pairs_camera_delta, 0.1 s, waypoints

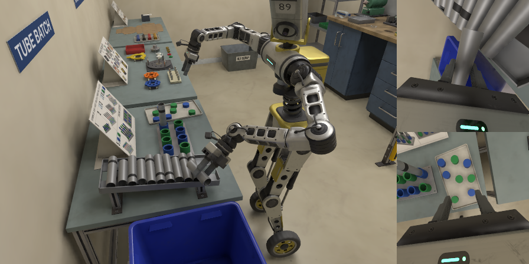R -79 -348 1604, -37 82 44, -20 -53 82, 56. L 4 160 1036, -66 75 1, 54 47 70, 35. Base. Camera 1665, -4 -83 -55

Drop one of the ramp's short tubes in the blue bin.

R: position x=+0 y=+1 z=+0 | L: position x=-19 y=+92 z=-83 rotation rx=+0.1 ry=-0.2 rz=-0.4 grip=-33 | base forward=+0 left=+0 turn_left=+0.0
